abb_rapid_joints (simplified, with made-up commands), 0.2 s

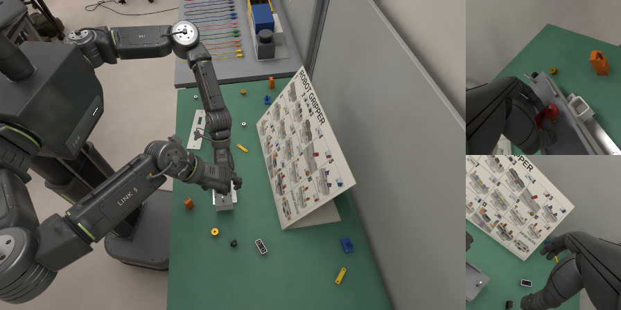R joints 104 44 -102 108 69 -61 56, 559 -122 292, 0 0 -100, 96 26 0, 66, tips 13 0 104, 20 78 106, 5 79 105, -8 34 55, -18 33 50. L joints 86 28 -115 89 102 -27 -24, 513 17 97, 0 -1 -100, -27 96 -1, 6, tips 15 -25 90, 15 -50 91, 6 -38 53, -9 -34 48, -18 -34 43. Torso joints 801. Base. Camera 690 -424 912, -16 54 -83, 98 18 -7
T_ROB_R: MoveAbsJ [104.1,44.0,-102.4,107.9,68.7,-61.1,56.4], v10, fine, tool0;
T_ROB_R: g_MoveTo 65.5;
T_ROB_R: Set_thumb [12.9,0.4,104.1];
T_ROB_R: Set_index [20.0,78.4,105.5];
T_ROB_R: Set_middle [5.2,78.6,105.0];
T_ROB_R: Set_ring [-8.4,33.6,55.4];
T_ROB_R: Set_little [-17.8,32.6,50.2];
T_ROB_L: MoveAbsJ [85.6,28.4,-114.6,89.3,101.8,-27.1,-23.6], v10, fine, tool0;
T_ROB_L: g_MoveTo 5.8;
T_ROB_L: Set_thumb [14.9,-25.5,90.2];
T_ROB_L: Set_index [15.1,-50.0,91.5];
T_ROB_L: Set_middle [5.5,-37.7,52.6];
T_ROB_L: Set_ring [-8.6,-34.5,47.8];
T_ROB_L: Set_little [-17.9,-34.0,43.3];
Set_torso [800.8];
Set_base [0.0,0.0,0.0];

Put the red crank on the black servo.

T_ROB_R: Set_thumb [13.0,0.4,104.1];
T_ROB_R: Set_index [20.0,78.6,105.5];
T_ROB_R: Set_middle [5.2,78.8,105.0];
T_ROB_R: Set_ring [-8.5,34.2,55.1];
T_ROB_R: Set_little [-18.0,33.0,49.8];
T_ROB_L: MoveAbsJ [84.2,28.7,-113.8,88.8,102.3,-26.4,-25.7], v30, fine, tool0;
T_ROB_L: g_MoveTo 0.0;
T_ROB_L: Set_thumb [15.3,-30.9,87.8];
T_ROB_L: Set_index [16.1,-43.5,89.0];
T_ROB_L: Set_middle [5.5,-37.7,52.5];
T_ROB_L: Set_ring [-8.8,-34.7,47.6];
T_ROB_L: Set_little [-17.6,-34.0,43.2];
Set_base [0.0,0.1,0.0];
